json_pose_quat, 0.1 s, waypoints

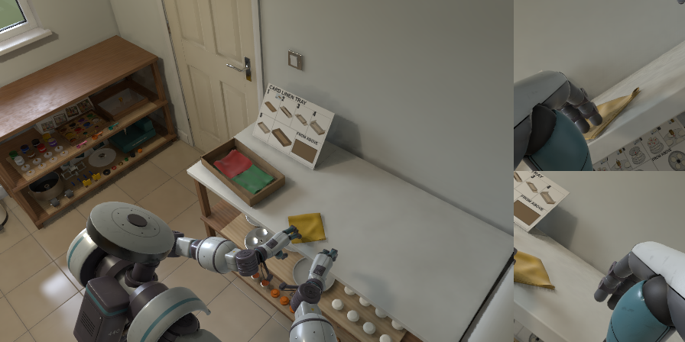R 689 -300 877, 53 13 -84, 81 20 55, 61, tips 22 17 153, 30 99 155, 6 99 155. L 719 -95 788, 62 0 -78, -78 0 -62, 80, tips 22 -9 153, 30 -109 155, 6 -109 154. Base. Camera -57 -802 2293, 47 53 -71, 71 -70 -6
{"right": {"position": [0.689, -0.300, 0.877], "rotation": [0.175, 0.589, 0.756, 0.225], "gripper": 0.061, "thumb": [0.022, 0.017, 0.153], "index": [0.030, 0.099, 0.155], "middle": [0.006, 0.099, 0.155]}, "left": {"position": [0.719, -0.095, 0.788], "rotation": [0.231, -0.668, 0.668, -0.234], "gripper": 0.080, "thumb": [0.022, -0.009, 0.153], "index": [0.030, -0.109, 0.155], "middle": [0.006, -0.109, 0.154]}, "base": [0.000, 0.000, 0.000]}

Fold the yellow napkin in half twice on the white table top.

{"right": {"rotation": [0.170, 0.590, 0.758, 0.220], "thumb": [0.021, 0.018, 0.153]}, "left": {"position": [0.708, -0.096, 0.787], "rotation": [0.229, -0.669, 0.668, -0.232], "gripper": 0.078, "index": [0.030, -0.107, 0.155], "middle": [0.006, -0.107, 0.154]}}
